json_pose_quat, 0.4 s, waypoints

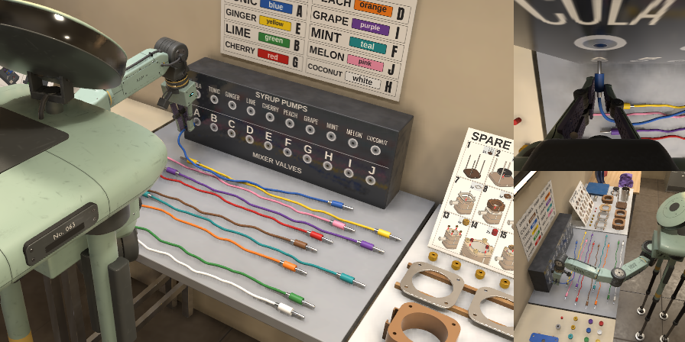R 846 281 87, 25 0 -97, 0 -100 0, 15. Base. Camera -423 -712 923, 73 43 -52, 53 -85 4
{"arm": {"position": [0.846, 0.281, 0.087], "rotation": [0.001, 0.992, 0.000, 0.124], "gripper": 0.015}, "base": [0.000, 0.000, 0.000]}

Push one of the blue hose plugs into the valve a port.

{"arm": {"position": [0.857, 0.282, 0.088], "rotation": [0.000, 0.992, 0.001, 0.126], "gripper": 0.000}}
